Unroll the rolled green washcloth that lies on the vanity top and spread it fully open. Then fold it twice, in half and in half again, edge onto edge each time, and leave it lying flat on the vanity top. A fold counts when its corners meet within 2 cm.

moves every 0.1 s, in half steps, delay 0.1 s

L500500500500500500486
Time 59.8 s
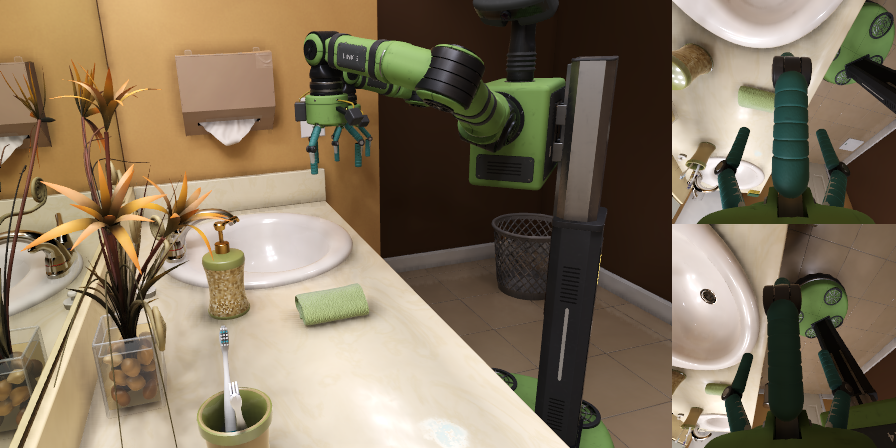C519 R506574612500600500549500587102e563534650 L495559509500600500549500587102e544515461

L503506491500490500500
L506516477500476500476
L510526464500464500500
L510530454500456500484
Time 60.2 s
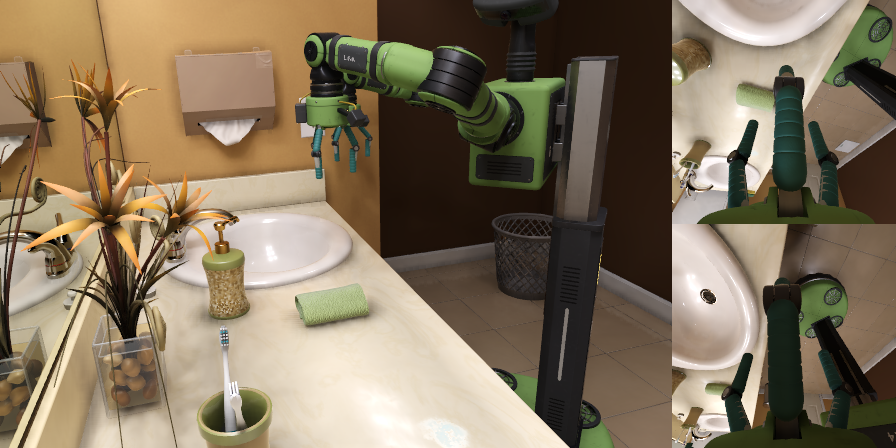C519 R506574612500600500549500587102e563534650 L496561506500600500541500591075e546516459

L512532451500452500500
L512532451500450500485
L512534453500450500500
L512536453500450500485
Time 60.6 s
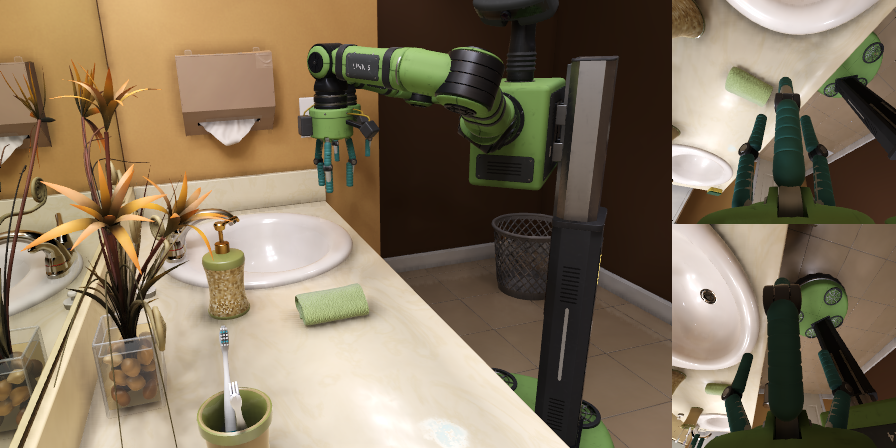C519 R506574612500600500549500587102e563534650 L498566499500600500516500599050e553515456

L512538453500452500500
L512540453500452500491
L512542453500452500500
L512546451500452500500
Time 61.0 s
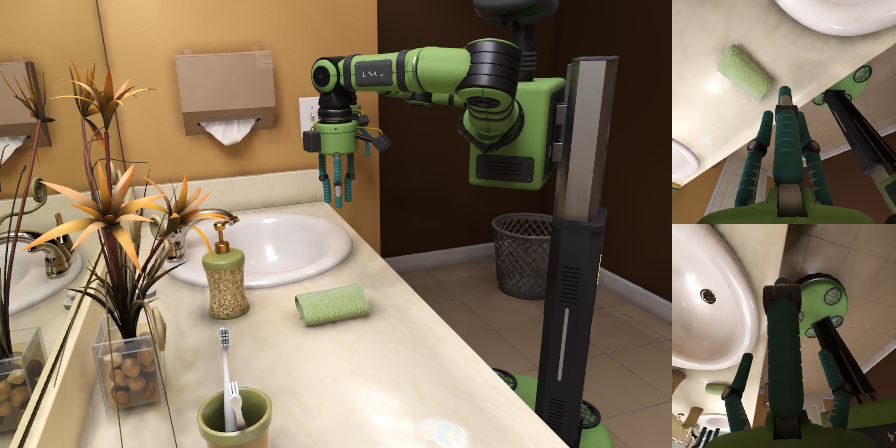C519 R506574612500600500549500587102e563534650 L499571492500600501494499600031e558513456

L512554451500450500500
L511560449500450500500
L511566449498450500500
L513570449498452498500
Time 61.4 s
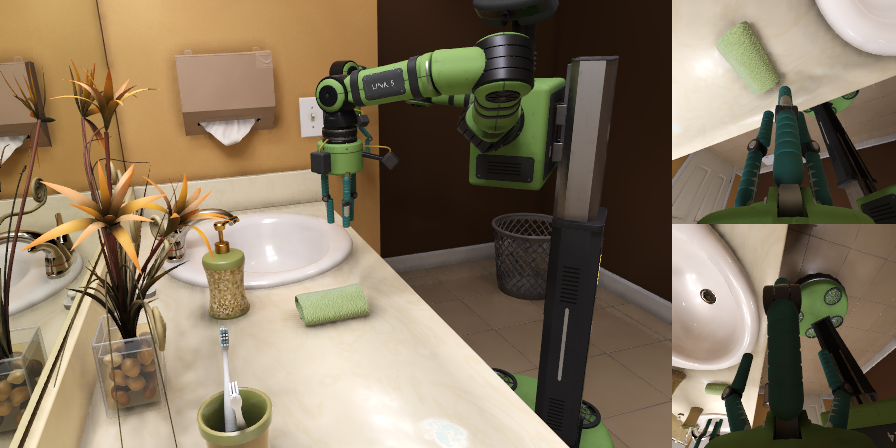C519 R506574612500600500549500587102e563534650 L501581484500600501465499593031e564511455

L513574451498452500500
L512576451500452500500
L512578451500452500500
L512578451500452500500
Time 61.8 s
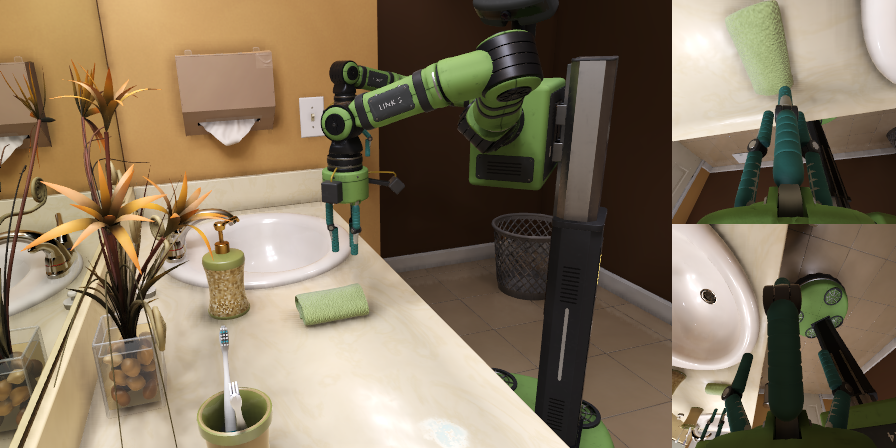C519 R506574612500600500549500587102e563534650 L503591477500600500444500583031e565511455

L509564460500460500500
L508540474
L504518487
hold
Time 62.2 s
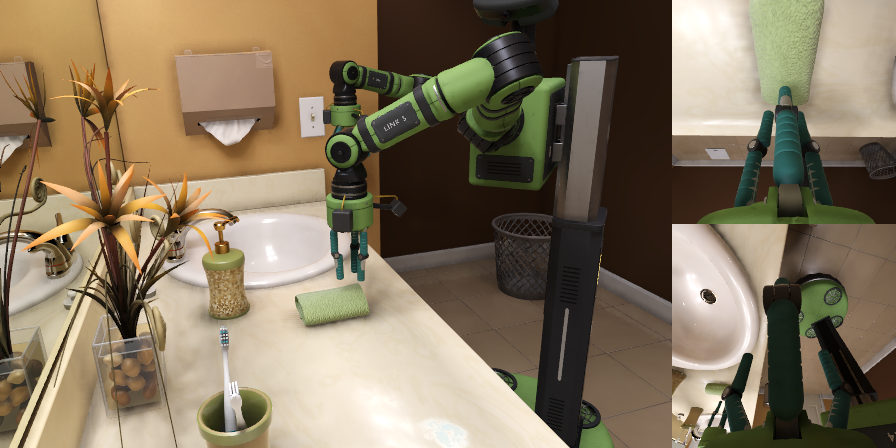C519 R506574612500600500549500587102e563534650 L504600471500600501429500570031e565512455

hold
hold
L467508498500496500497
L438516495500494500500
L428528495500494500500
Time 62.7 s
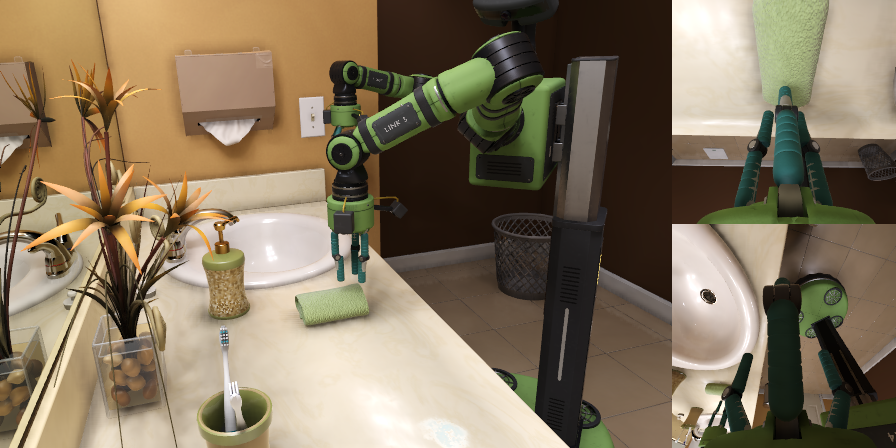C519 R506574612500600500549500587102e563534650 L503601471500600500428500569029e562514455

L440536495500494500500
L465542496
L484542499498498500496
L496532499498498500500
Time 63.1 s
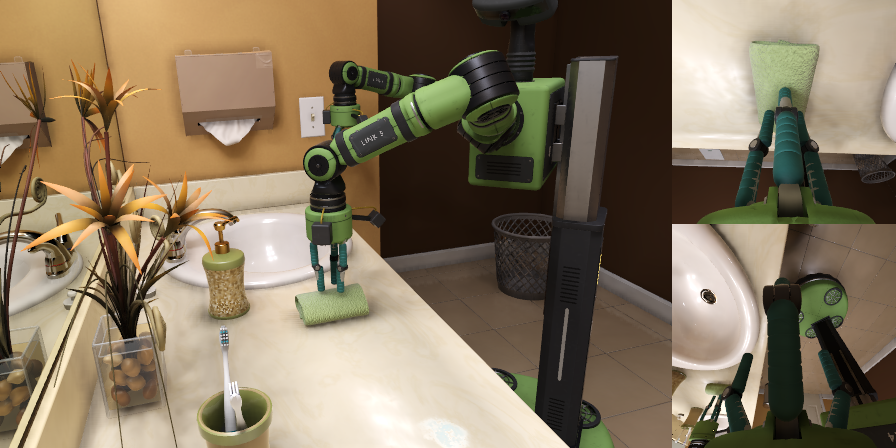C519 R506575612500600500549500587102e563534650 L494606470500600501426500567026e555519455

L498520500500498500494
L500510500500496500500
L500504500500496500495
L500502500500496500500
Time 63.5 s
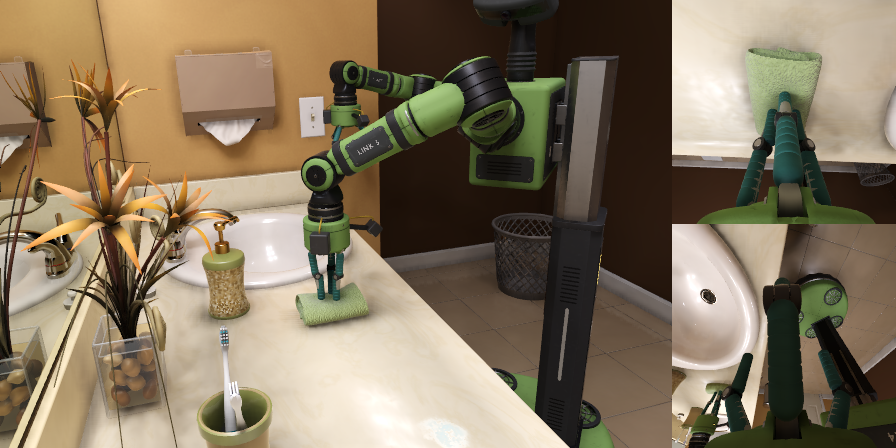C519 R506574612500600500549500587102e563534650 L493609470500600500425500566017e554520455

L500502500500496500495
L500502500500496500500
L500504500500496500496
L500504500500496500500
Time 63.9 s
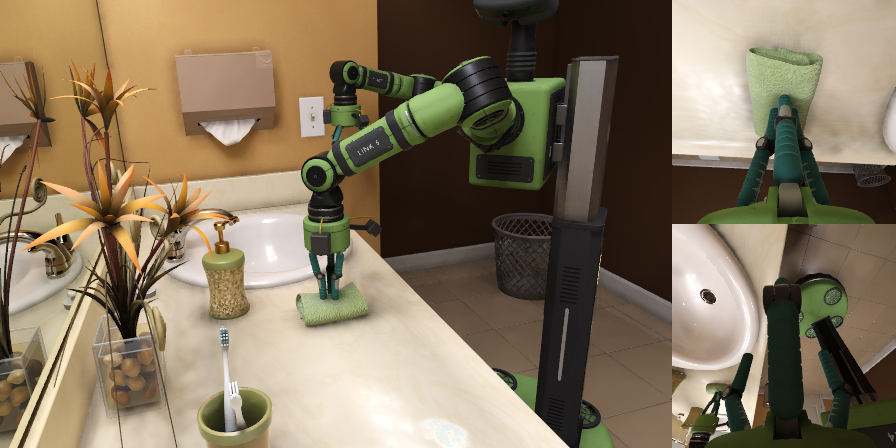C519 R506574612500600500549500587102e563534650 L493609470500600500424500564010e553520455

L500504500500496500495
L500504500500494500495
hold
L500502500500494500500
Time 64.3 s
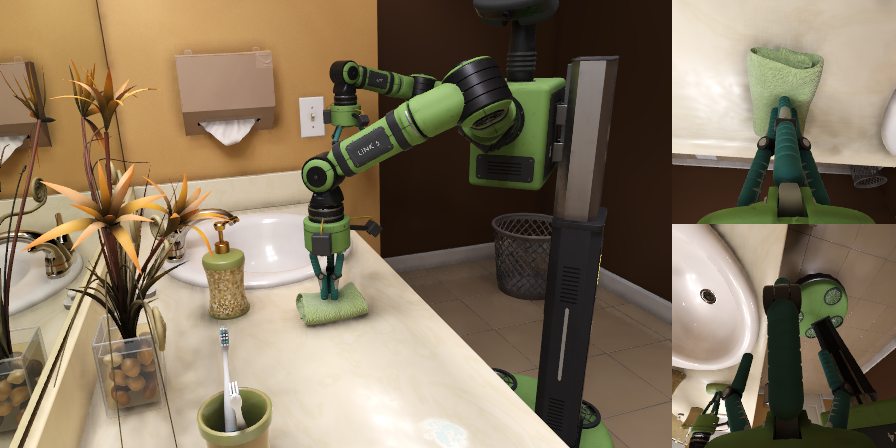C519 R506574612500600500549500587102e563534650 L493610470500600500422500562008e553520455

hold
hold
hold
hold
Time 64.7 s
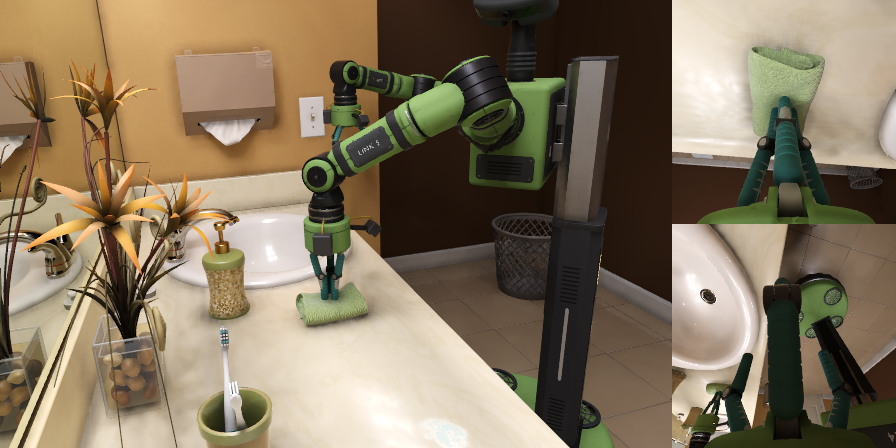C519 R506574612500600500549500587102e563534650 L494610470500600500421500561008e553520455

L503472506500502500500
L508442511500506500500
L511416516500510500500
L514406522500512500500
L516408532500512500500
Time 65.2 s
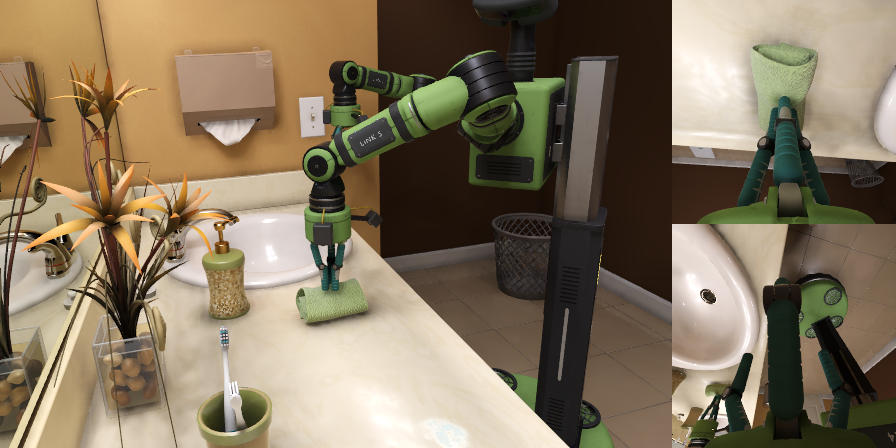C519 R506574612500600500549500587102e563534650 L495602471500600500423500563008e557516455

L516414544502510500500
L517422560
L520430576
L520436590500504498500
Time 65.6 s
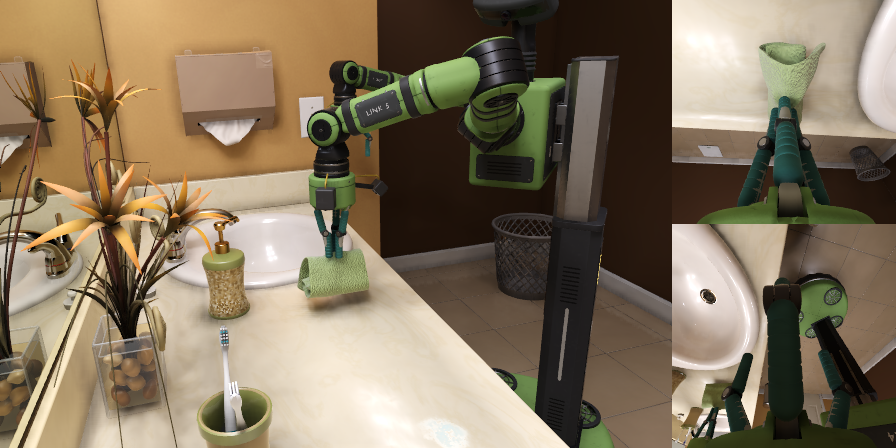C519 R506574612500600500549500587102e563534650 L497588478499600500426500567008e561512456

L522440600
L523444604500504500500
L521444604
L523446604
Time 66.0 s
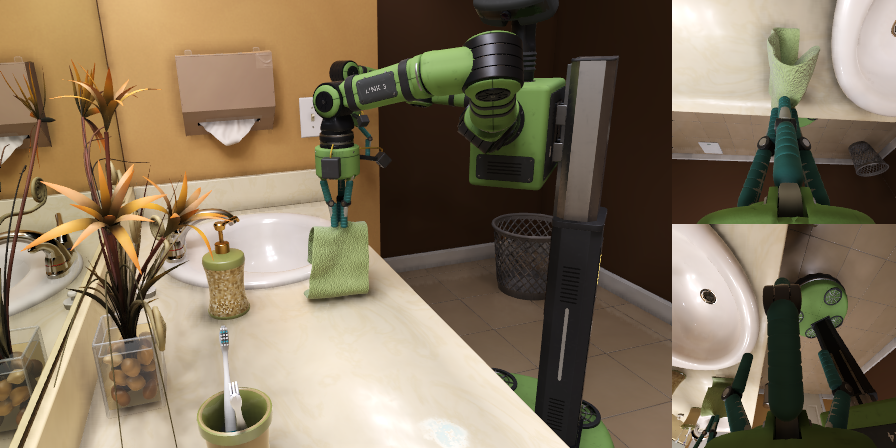C519 R506574612500600500549500587102e563534650 L500579493500600499427500568008e558511457

L521444606502502500500
L523446606
L522448602502504498500
L515462574e457500518
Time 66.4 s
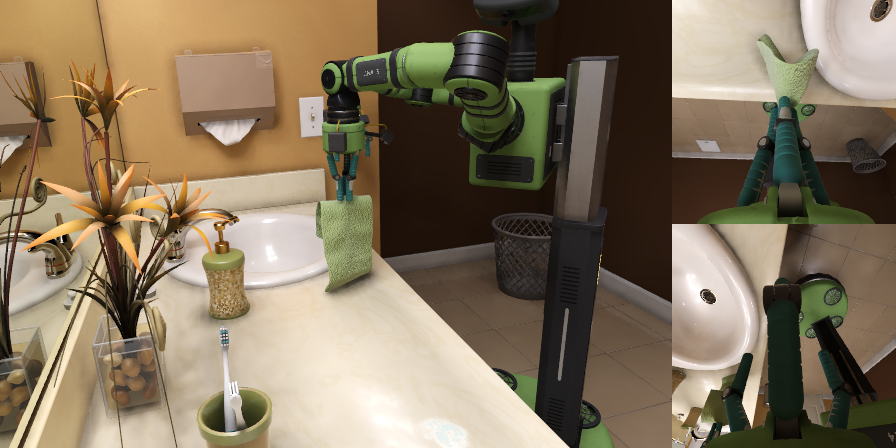C519 R506574612500600500549500587102e563534650 L503570510499600499427500569008e551510460

hold
hold
L501498504
hold
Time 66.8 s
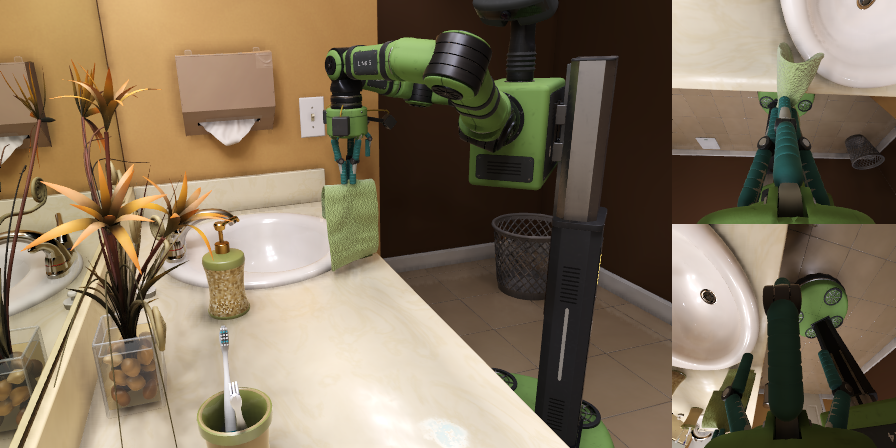C519 R506574612500600500549500587102e563534650 L505566517500600500428500570008e547511461

hold
hold
hold
hold
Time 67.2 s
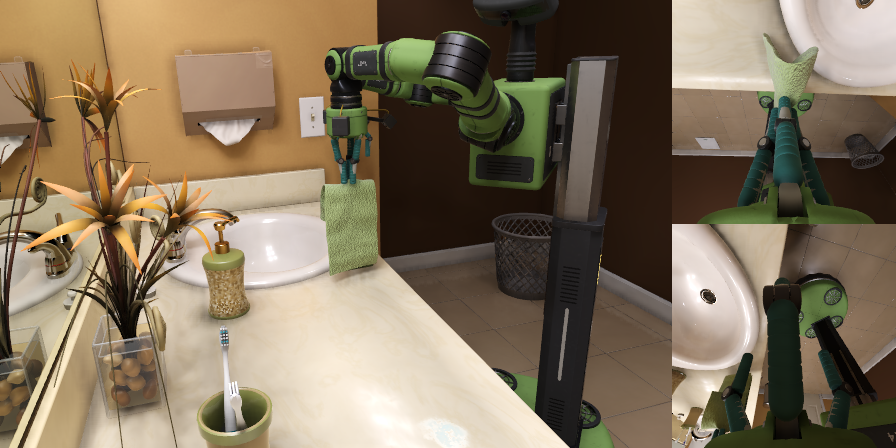C519 R506574612500600500549500587102e563534650 L505566517500600500428500570008e547510461

hold
hold
hold
hold
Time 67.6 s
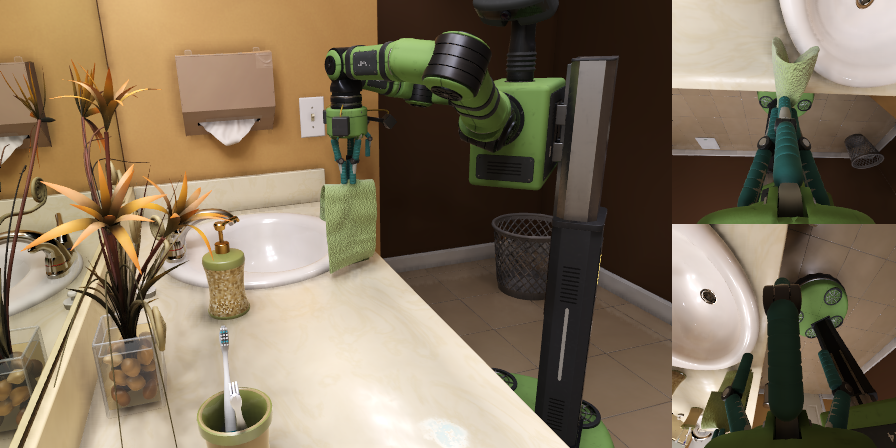C519 R506574612500600500549500587102e563534650 L505566517500600500428500570008e547510461

hold
hold
hold
hold
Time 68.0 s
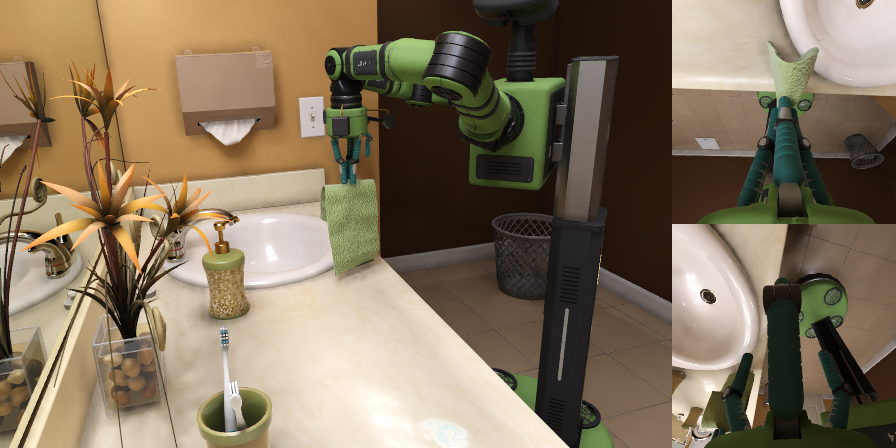C519 R506574612500600500549500587102e563534650 L505566517500600500428500570008e547510461

hold
hold
hold
hold
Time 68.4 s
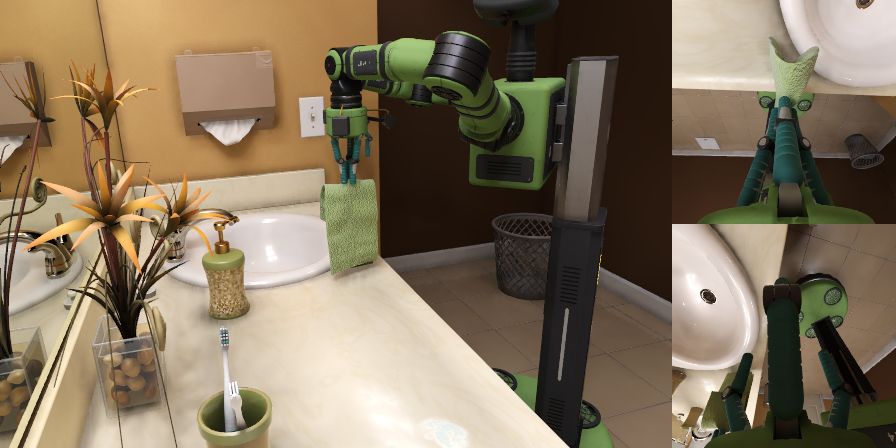C519 R506574612500600500549500587102e563534650 L505566517500600500428500570008e547510461

hold
hold
hold
hold
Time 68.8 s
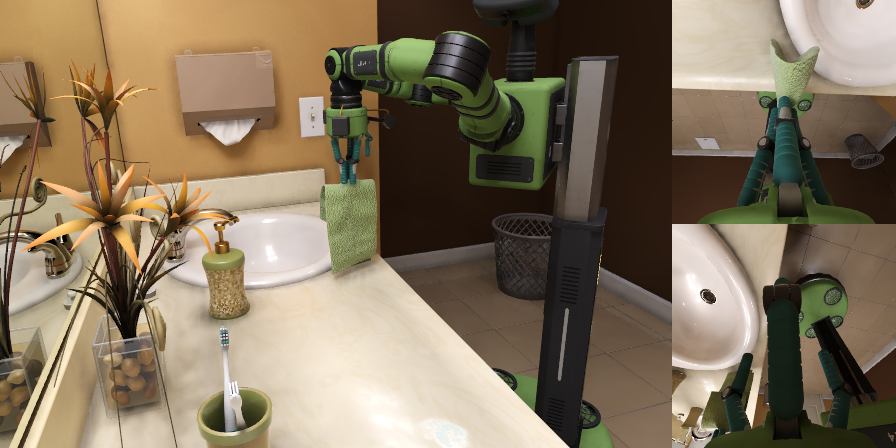C519 R506574612500600500549500587102e563534650 L505566517500600500428500570008e547510461

hold
hold
hold
hold
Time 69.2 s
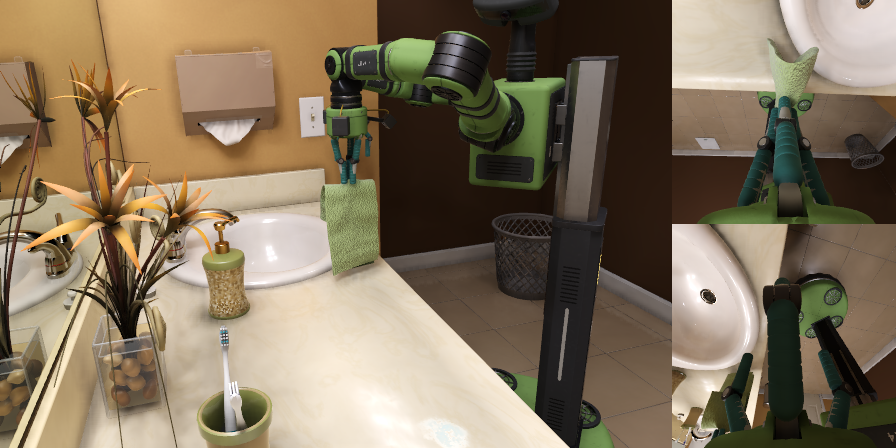C519 R506574612500600500549500587102e563534650 L505566517500600500428500570008e547510461

hold
hold
hold
hold
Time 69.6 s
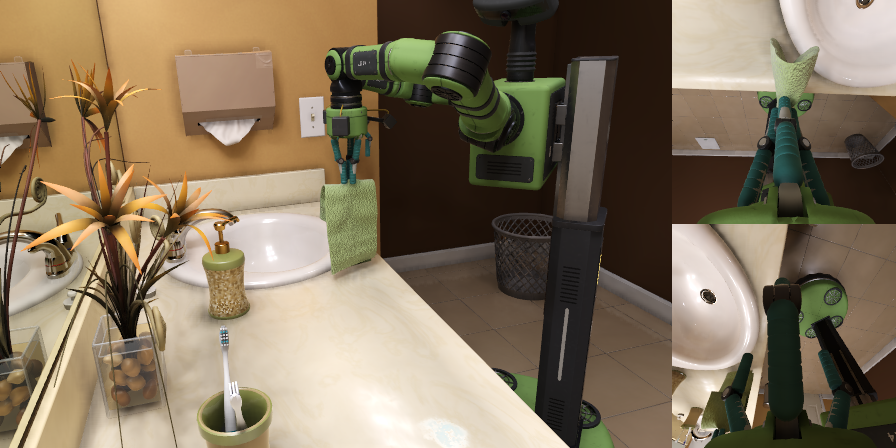C519 R506574612500600500549500587102e563534650 L505566517500600500428500570008e547510461

hold
hold
hold
hold
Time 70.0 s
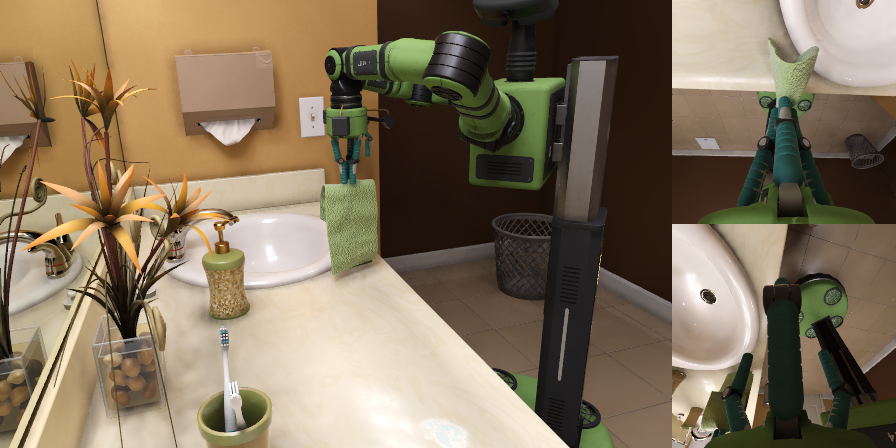C519 R506574612500600500549500587102e563534650 L505566517500600500428500570008e547510461

hold
hold
hold
hold
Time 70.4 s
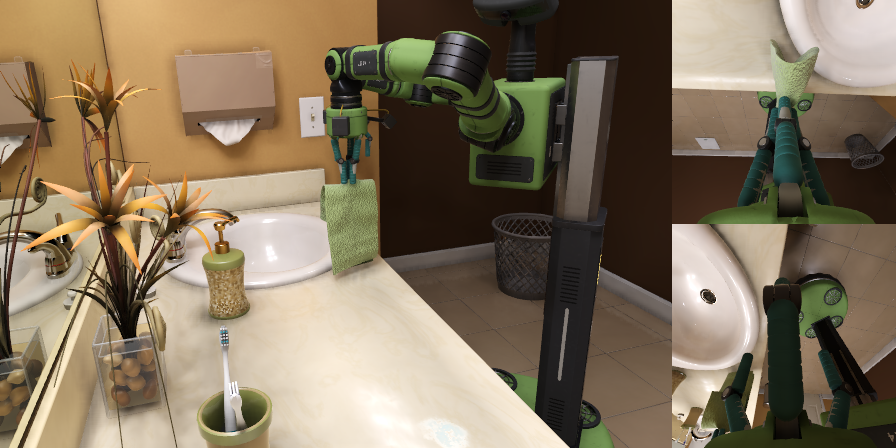C519 R506574612500600500549500587102e563534650 L505566517500600500428500570008e547510461

hold
hold
hold
L507522470
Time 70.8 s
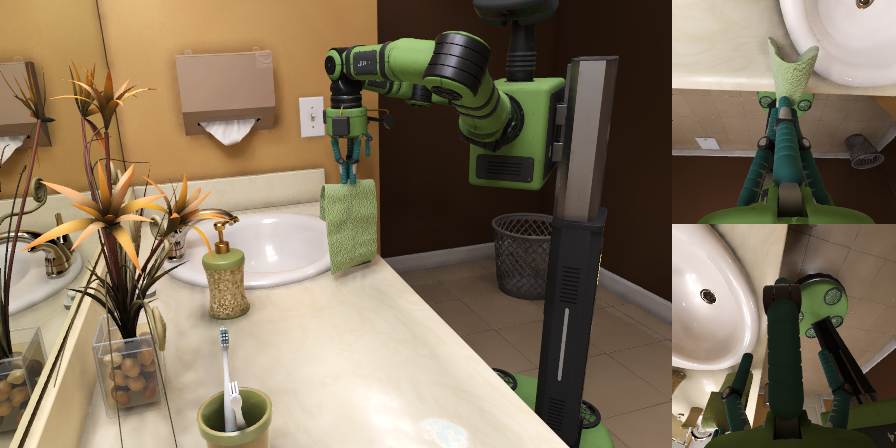C519 R506574612500600500549500587102e563534650 L505566517500600500428500570008e547510461

L516544440e553516468
L525566412e581510463
L529574399
L531576399
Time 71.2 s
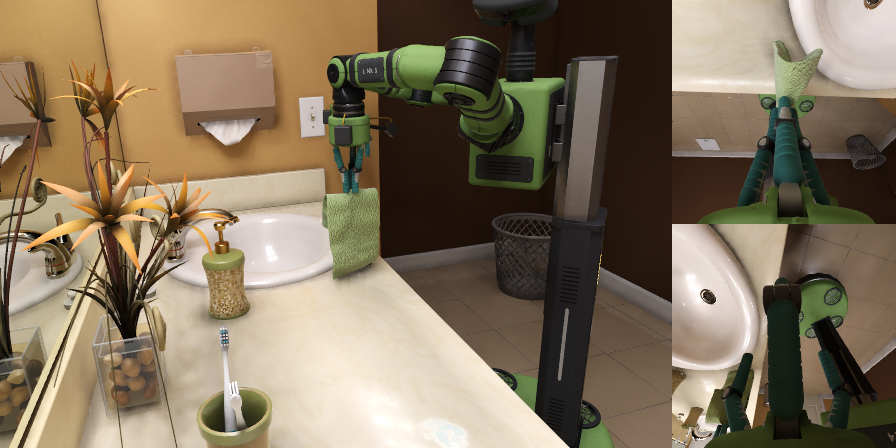C519 R506575612500600500549500587102e563534650 L507573509500600501428500570008e557512457

L529576401
L529576403
L529578401
L527580404
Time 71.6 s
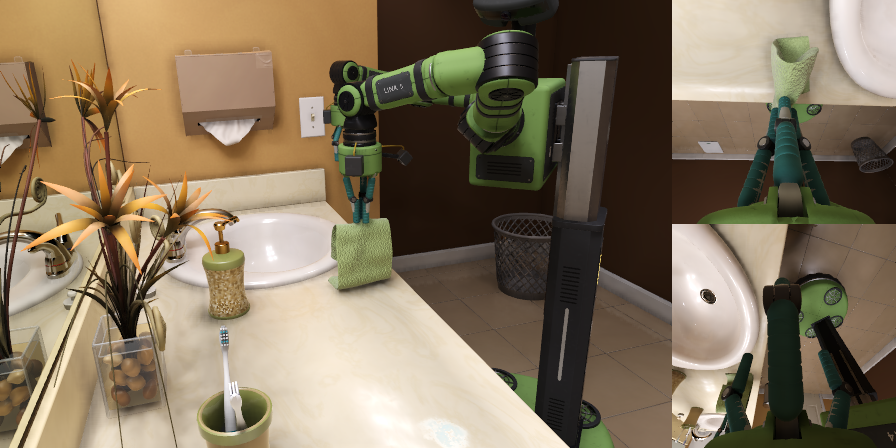C519 R506574612500600500549500587102e563534650 L511583495500600500428500570008e566511455

L528582406
L526586410
L525588412
L523592413
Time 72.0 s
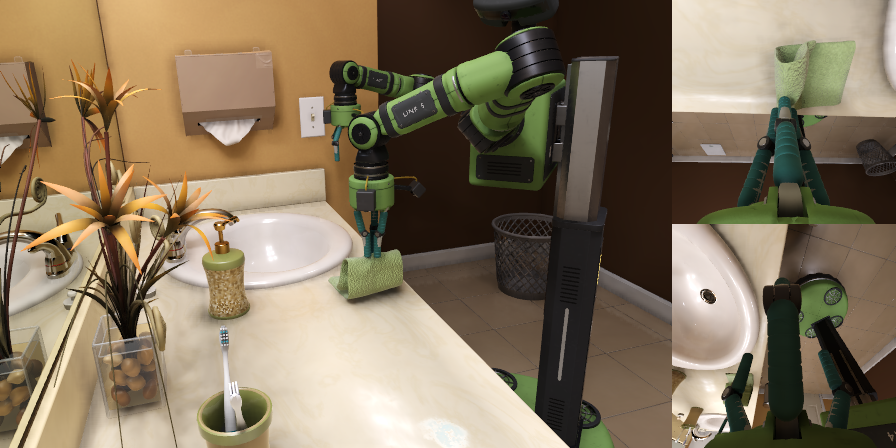C519 R506574612500600500549500587102e563534650 L516598479500600501428500570008e574511454

L524588416498500500510
L518562440
L512532465498500500527
L504508487
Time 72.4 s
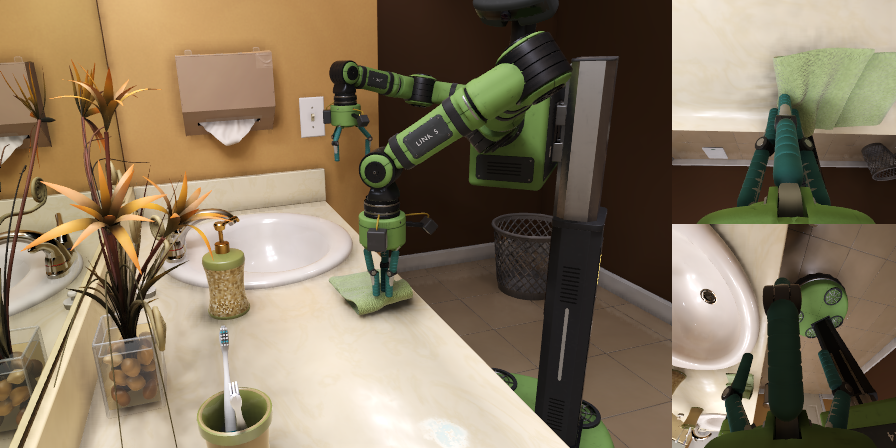C519 R506574612500600500549500587102e563534650 L519610467500600500428500570021e574513453

L502494502498500500531
L497472527500498500500
R500500500 L493452552500494500515
L490452567500482500500
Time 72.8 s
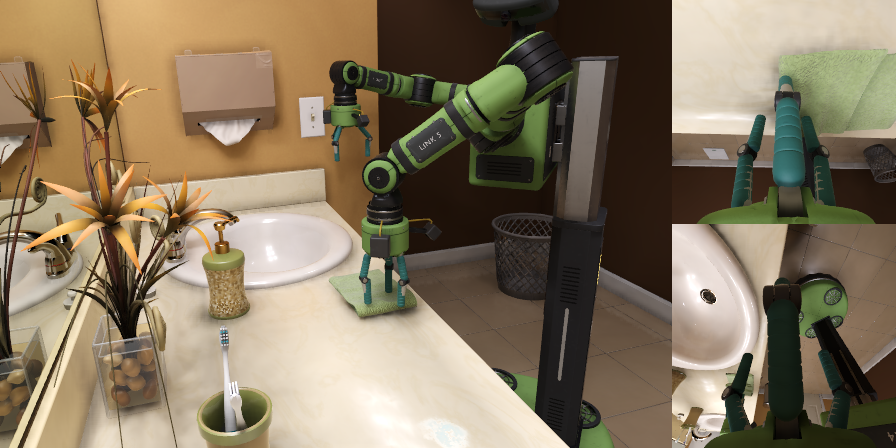C519 R506574612500600500549500587102e563534650 L519609468500600500428500570061e575512454

L488466571500468500500
L487486574500458500500
L485498574500454500500e461512497
L485502574500454500500e455516498
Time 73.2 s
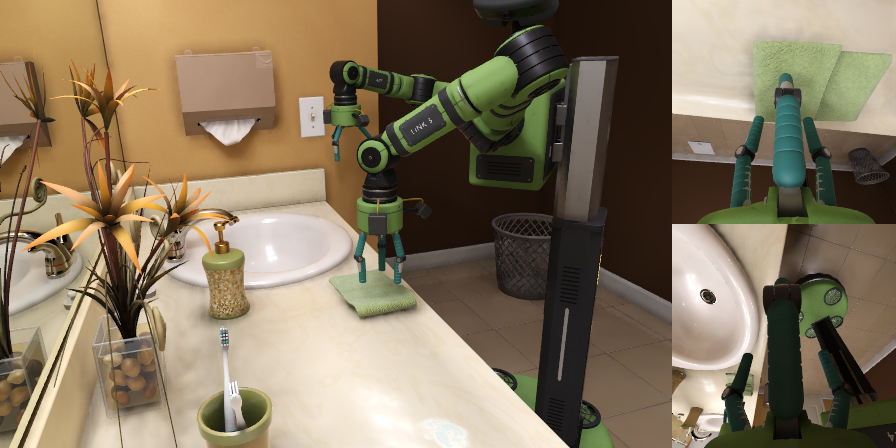C519 R506574612500600500549500587102e563534650 L517603479500600500418500557061e571511455

L485502576502454500503
L485502576502454500500
L485502574502454500500
L488502555500466500500
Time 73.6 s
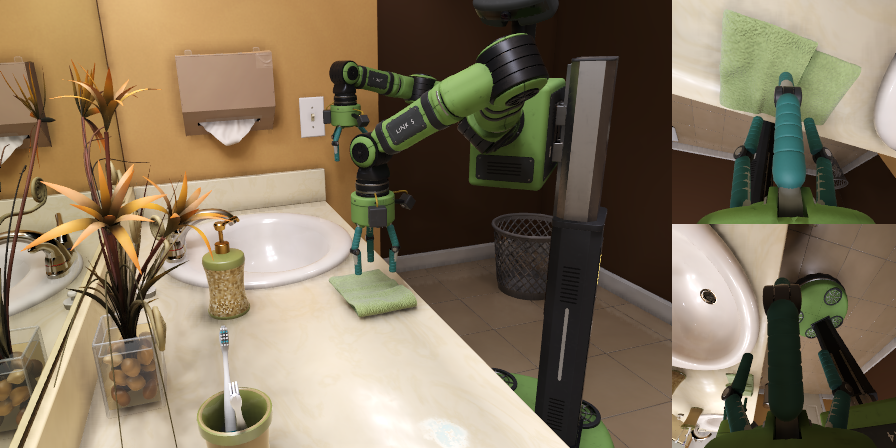C519 R506574612500600500549500587102e563534650 L515604491500600500407500536064e563514454

hold
hold
hold
hold
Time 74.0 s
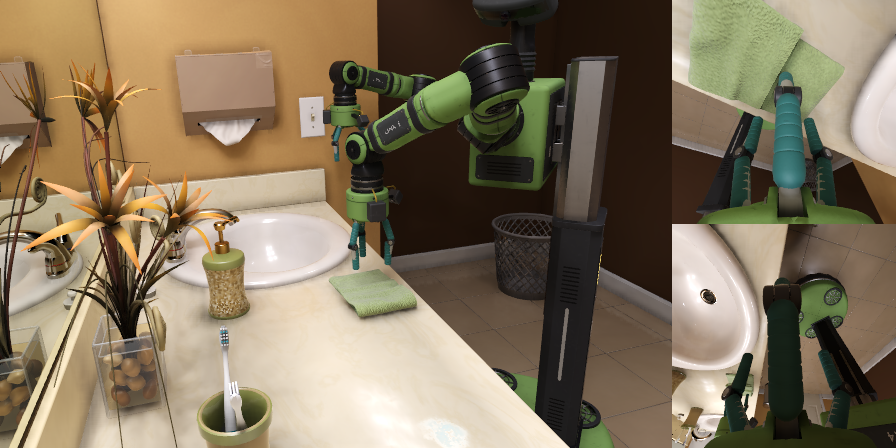C519 R506574612500600500549500587102e563534650 L513604496500600500403500525064e560515454

hold
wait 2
L497516505
L492534510
L488550514
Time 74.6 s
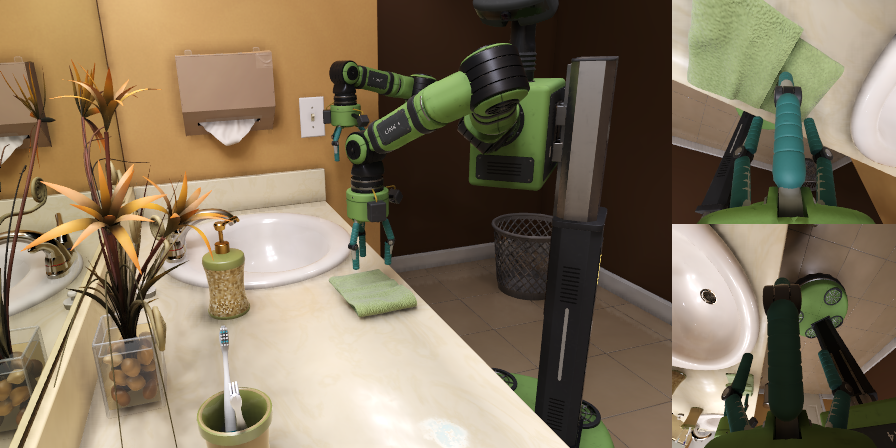C519 R506574612500600500549500587102e563534650 L513605496500600500403500524064e559516454

L485556517500498500500
L485556517
L487552517
L490538512
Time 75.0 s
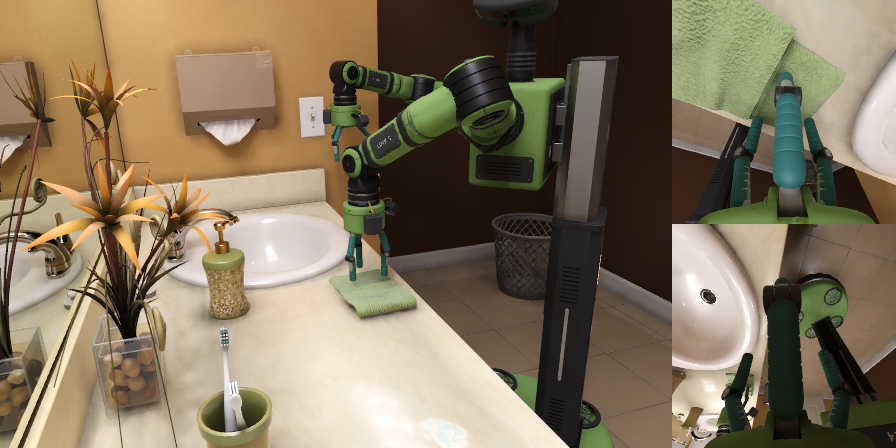C519 R506574612500600500549500587102e563534650 L511613499500600500403500524064e552522455

hold
L497510505
L498508502
hold
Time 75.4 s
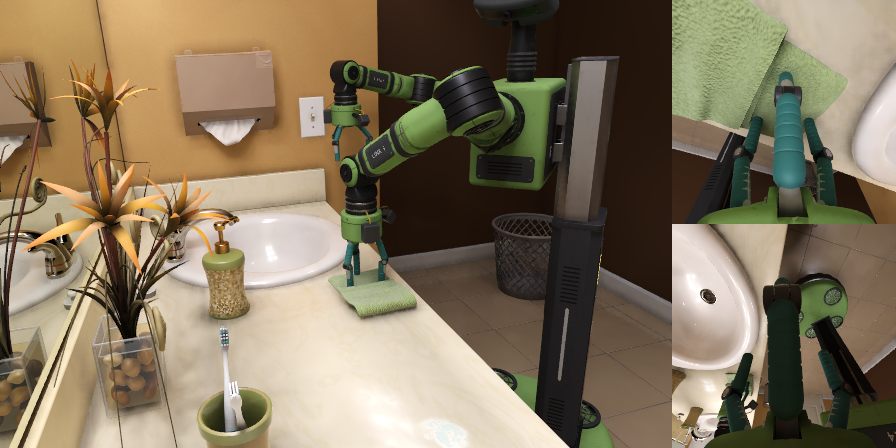C519 R506574612500600500549500587102e563534650 L510616500500600500403500524065e550524455

hold
L506500477
L513494451
L522494421
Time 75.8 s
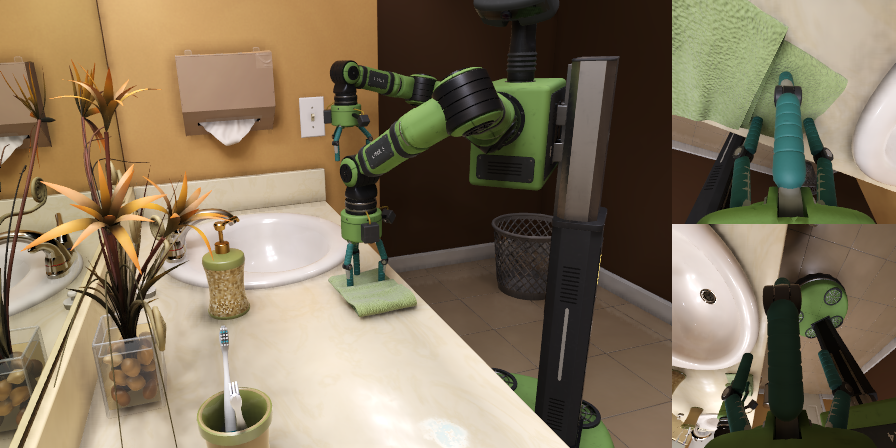C519 R506574612500600500549500587102e563534650 L510616499500600500403500524064e552522455

L527496404500500500497
L530498395500500500490
L530498395e565460498
L529500393500500500509
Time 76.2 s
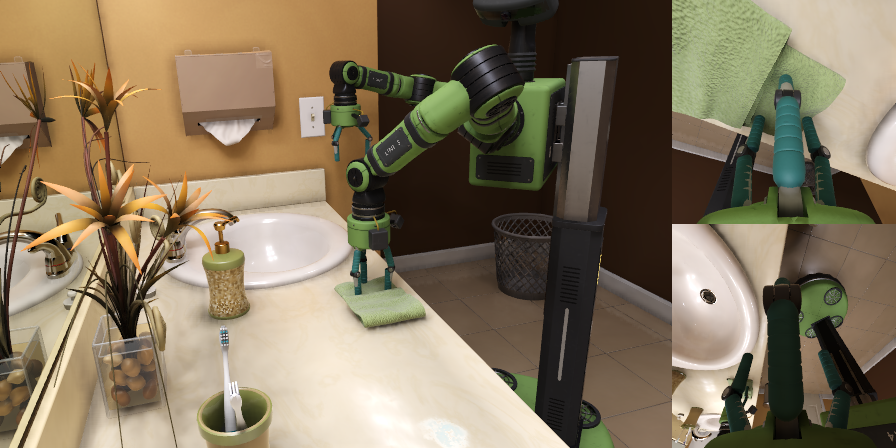C519 R506574612500600500549500587102e563534650 L515615485500600500403500524055e561514455

L529500393
L531500393
L531498393
L530498395
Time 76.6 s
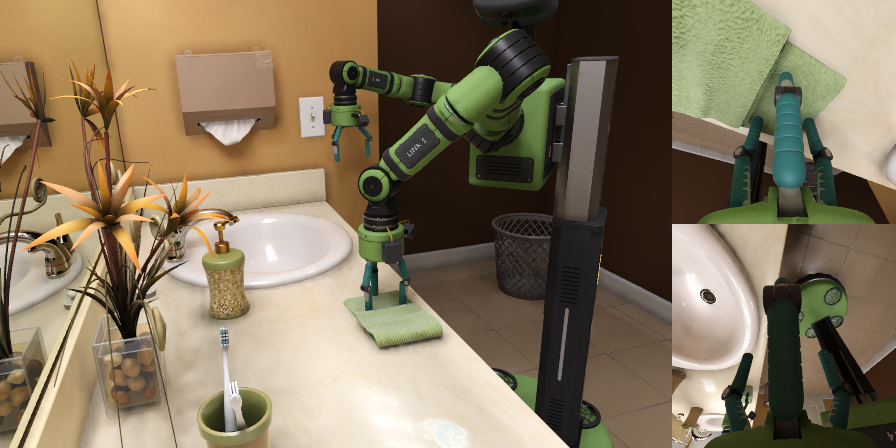C519 R506574612500600500549500587102e563534650 L519615469500600500403500524064e570510455

L530500395
L530500395
L530498395
L527482404
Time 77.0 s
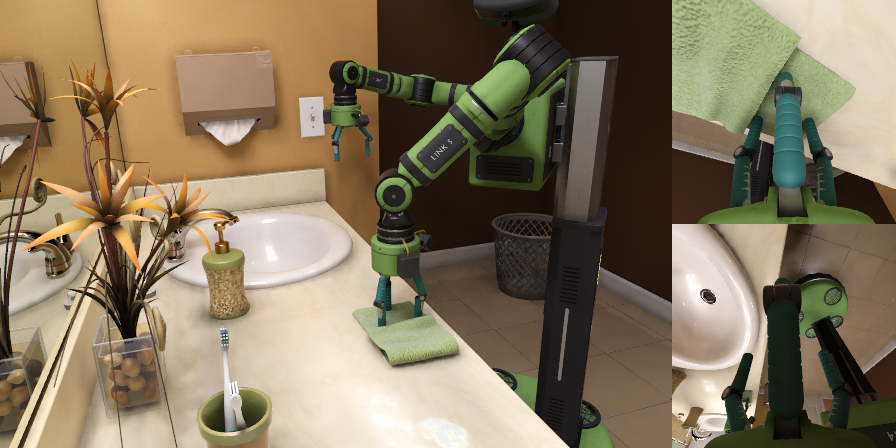C519 R506574612500600500549500587102e563534650 L524615453500600500403500524064e576511454

L523462423
L513442469
L502432522
L490438577
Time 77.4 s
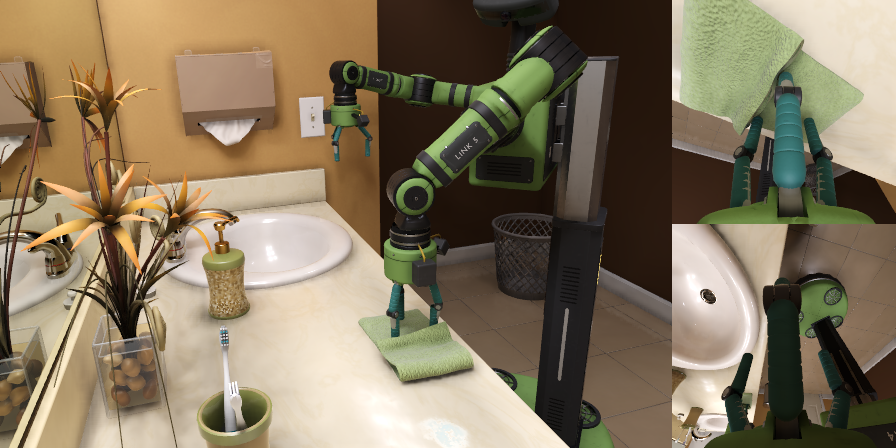C519 R506574612500600500549500587102e563534650 L527610442500600500403500524064e582509455

L482452615
L478466638
L476474647e470470516
L476476651
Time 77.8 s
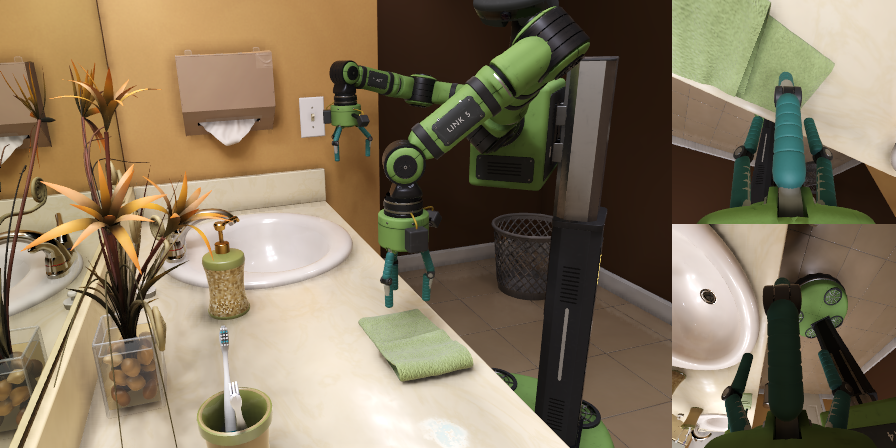C519 R506574612500600500549500587102e563534650 L525602458500600500403500524064e580502459

L476476651
L476476651
L477478644502502500500
L483484607
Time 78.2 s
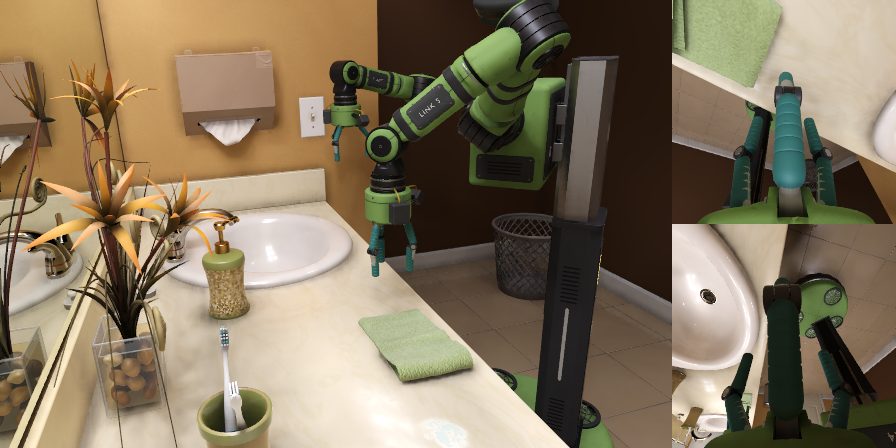C519 R506574612500600500549500587102e563534650 L521598481500600499403500524064e571500461

L491492563
hold
hold
hold
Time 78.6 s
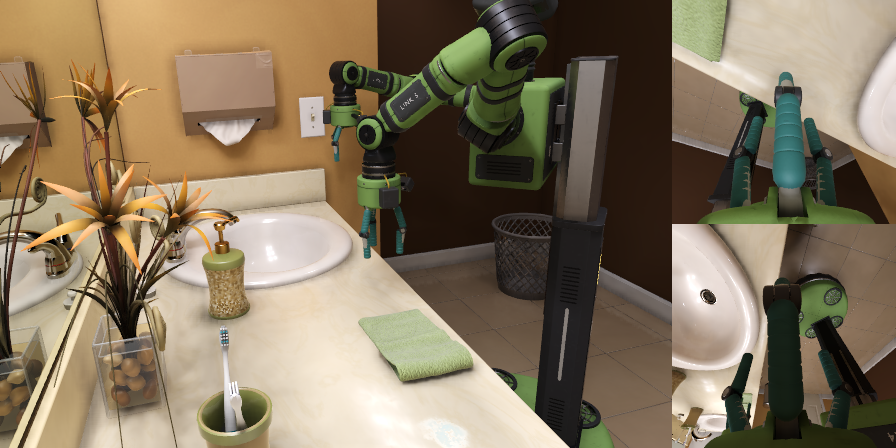C519 R506574612500600500549500587102e563534650 L519596492500600500403501524064e567500461

hold
L503512459498496500494
L505526416494494499489
L510538374489490498500
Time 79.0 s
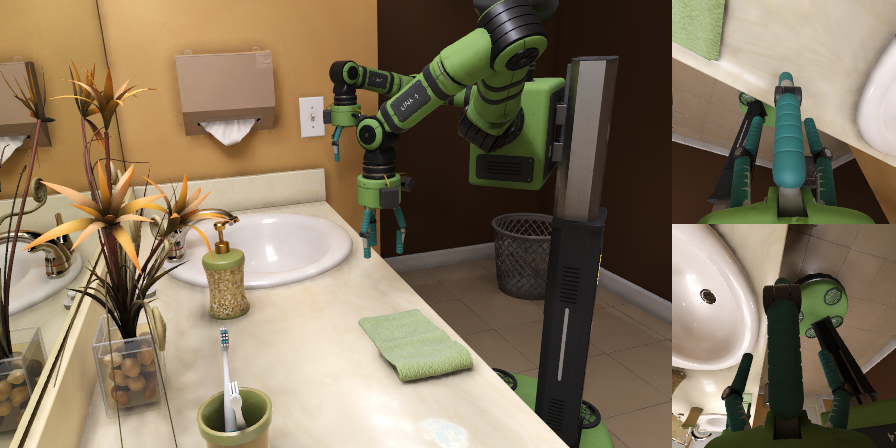C519 R506575612500600500549500587102e563534650 L519597490500600500403500524061e569500461

L511542360489490496493
L512546362489490496500
L510548376489492498500
L508552411491494497500
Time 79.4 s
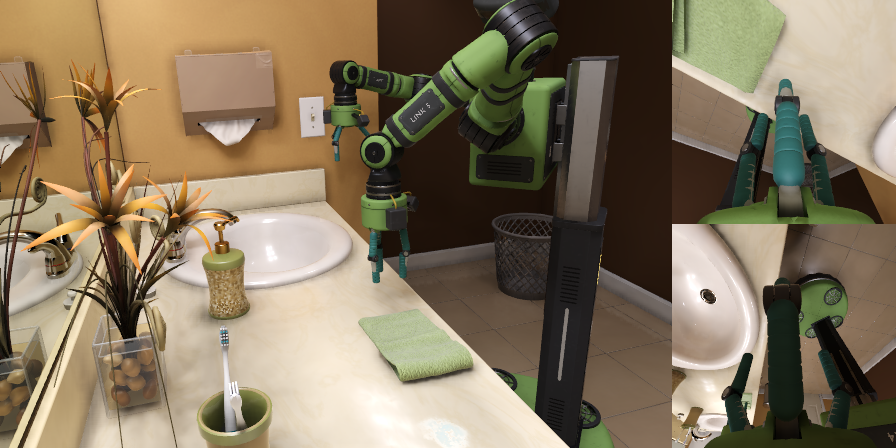C519 R506574612500600500549500587102e563534650 L521604470502600495402503519048e571501460

L504554444
L504556475
L501556492498500500488
L502542498498498500500
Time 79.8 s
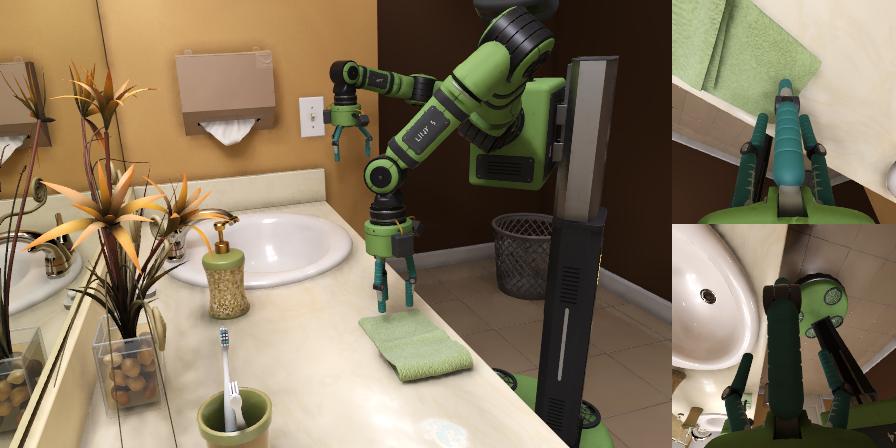C519 R506574612500600500549500587102e563534650 L521611461503600492401504517048e568504458

L500524498498496500479
hold
L500506502500496500490
L498508502502496502490
